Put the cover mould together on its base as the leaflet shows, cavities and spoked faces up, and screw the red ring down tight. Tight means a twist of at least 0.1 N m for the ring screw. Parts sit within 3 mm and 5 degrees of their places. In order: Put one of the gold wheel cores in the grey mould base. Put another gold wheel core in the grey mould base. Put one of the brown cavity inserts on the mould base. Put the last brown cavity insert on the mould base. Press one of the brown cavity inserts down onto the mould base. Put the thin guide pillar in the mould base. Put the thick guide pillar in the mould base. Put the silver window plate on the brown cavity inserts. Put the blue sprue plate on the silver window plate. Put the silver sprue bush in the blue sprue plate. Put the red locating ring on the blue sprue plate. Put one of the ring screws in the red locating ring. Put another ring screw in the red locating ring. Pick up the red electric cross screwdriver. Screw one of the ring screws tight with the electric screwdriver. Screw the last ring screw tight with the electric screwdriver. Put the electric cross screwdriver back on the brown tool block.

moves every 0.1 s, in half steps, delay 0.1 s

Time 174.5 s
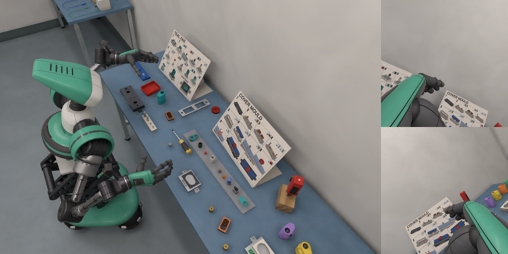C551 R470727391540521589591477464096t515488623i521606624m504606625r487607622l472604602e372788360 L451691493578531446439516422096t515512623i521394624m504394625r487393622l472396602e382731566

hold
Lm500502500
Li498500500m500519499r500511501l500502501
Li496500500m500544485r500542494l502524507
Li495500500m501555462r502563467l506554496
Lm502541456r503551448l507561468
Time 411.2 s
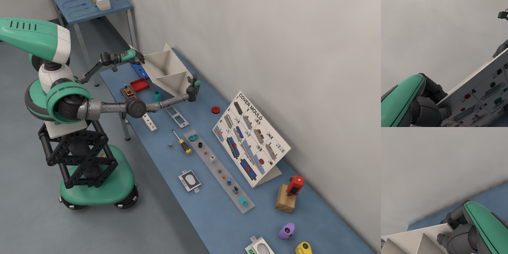C551 R502772567449522583585531543000t516541623i525554626m504553625r488552621l473550609e432742477 L425754585561574528431567472000t514460624i523447625m503448626r487449621l472450609e311786566

Rt499507498i496494498m500498499r500499500l500499500 L504502500498500500500
R492500505t499500500i497501500m500501500r500501500l499501500
Rt499499500i499502500m500502500r500502500l499502500 Li499512495
R494502503t500499500i499502500m500502500r500503500
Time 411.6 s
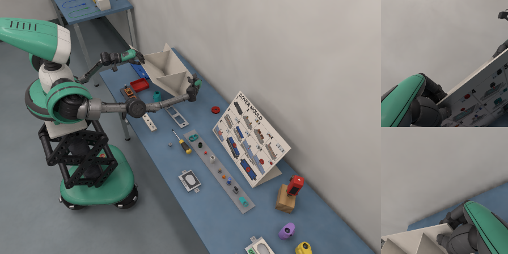C551 R502772567449522583585531543000t516540624i523555626m504553626r487552622l472550610e432742477 L425754585561574528431567472000t514460624i521447625m503448626r487449621l471450609e311786566

R499498492500504502500t500498500i500502500m500502500r500503500l500502500
R506494475500512502500t500494500i500507500m500506500r500507500l500506500
R511488449498522502500t500488500i499511499m500508498r500511500l501517499 Lt505469484i498510495
R509480429498524500500t500484501i498515499m500512499r500515500l503526498
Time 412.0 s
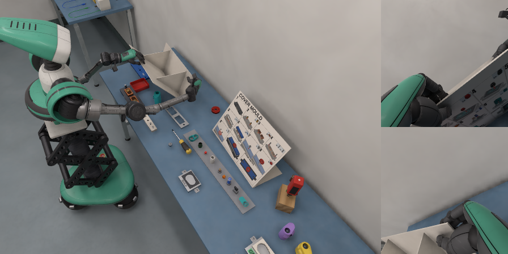C551 R503771564454521586587532539009t516536624i523560626m504559626r487558622l472556610e431750467 L425754585561574527431567472000t514460624i523447625m503448626r487449621l472450609e311786566

R498478416500518498500t499482500i499515499m500512499r500516500l502522498e492538378
R483480411499510494500t499489500i499510500m500512500r500510500l500512499
R471490410497498490500m500510500r500506500l499503501 Lt505470485i498512495m501510495
R465494411495490486500t500498500m500505500
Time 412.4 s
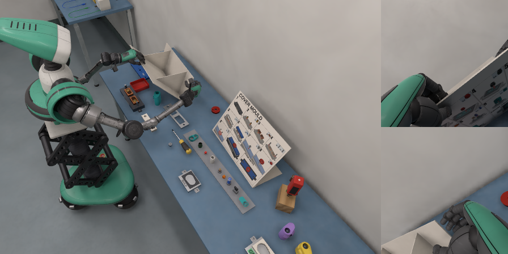C551 R502767547465524590592530527043t515518624i521577625m504575625r487575622l473580608e429756443 L426754585561574527431567472000t515459624i522446625m503448626r487448621l472450609e311786566

R461500413494484484500m500501500r500502500l499499501
R459502414494482482500
R459504414494482482500i500499500l500499500 Lm503509496
R459504414494482482500
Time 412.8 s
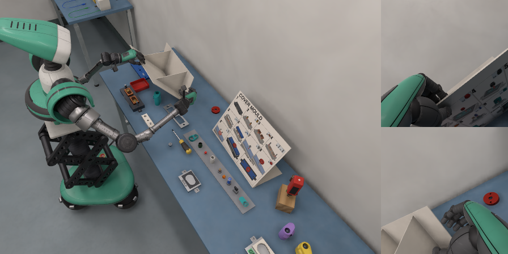C551 R495767532460532586591522534046t515517624i521577626m504577625r487577622l472580609e425756431 L426754585561574527431567473000t515459624i522446625m502448626r487448621l472450609e311786566

R459504414494482482500
R459504414492482483500 Lt504470485m501511494
R461504411492482483500
R461504411494482482500e465472433
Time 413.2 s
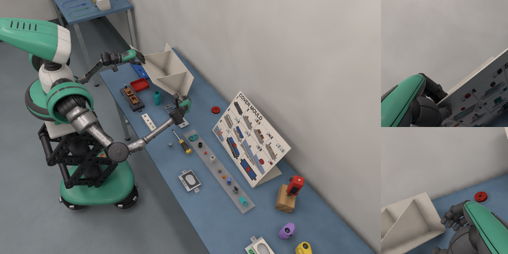C551 R486768515456541579589513543045t515517624i521576626m504577625r487578622l473579609e418754415 L426754585561574527431567472000t515459624i522446625m505448626r487448621l472450609e311786566

R461504411494482482500 Lm499512493
R461504415494482484500
R466504423495484486500 Lm501511494
R471504433495486486500 Lm503508496
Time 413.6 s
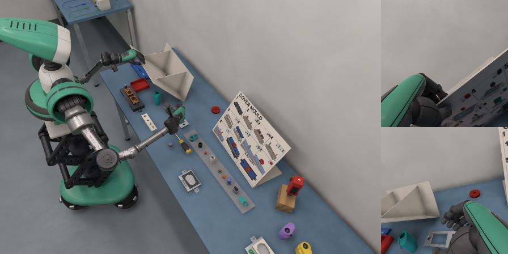C551 R476770496452552571584505554045t515517624i521576626m504577625r487578622l473579609e409747400 L426754585561574527431567472000t515459624i522447625m501448626r487448621l472450609e311786566

R477502446495490488500
R484500459497492492500 Lm501510495
R492500477
hold
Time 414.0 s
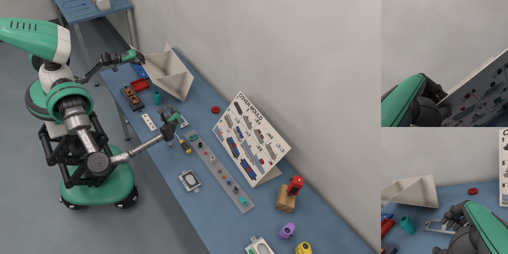C551 R472770487451557566581501559045t515517624i521576626m504577625r487578622l473579609e404746396 L426754585561574527431567472000t515459624i522446625m502448626r487448621l472450609e311786566

hold
hold
hold
L509492505496498502500
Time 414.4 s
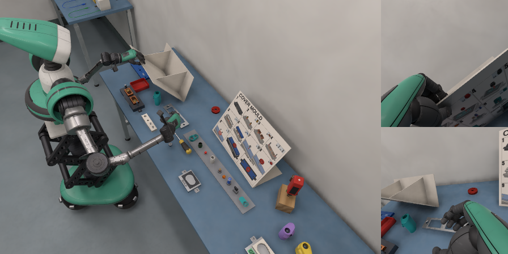C551 R471770486451557566580501559045t515517624i521576626m504577625r487578622l473579609e404747396 L426754585561574527431567472000t515459624i522446625m502448626r487448621l472450609e311786566

L517484510495498507500
L528476517491498513500
L532472519491498515500e572478535
L534470521489498515500e569468549
